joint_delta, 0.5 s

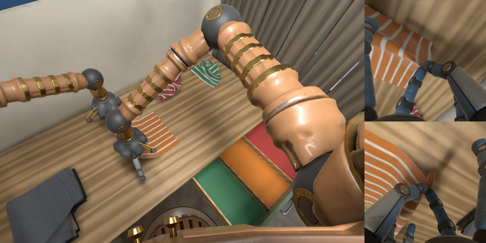R joints 5 91 -123 110 78 -59 12, 468 102 962, 0 0 -100, -10 99 0, 0, tips 0 -7 179, 115 0 177, 0 12 180, -115 0 177. L joints 37 85 -116 94 83 -64 -25, 690 186 962, 0 0 -100, -11 99 0, 0, tips 0 9 180, 115 0 177, 0 -10 180, -115 0 177. Torso joints 507. Base. Head -15 57. Camera 107 -16 1738, 52 -14 -84, -26 -97 0

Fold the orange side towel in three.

R518555541547550479496500t500509494i501500500m500484491r500500500 L514544538543536463509500t500490494i500500500m500516491r499500500 T498 B500500500
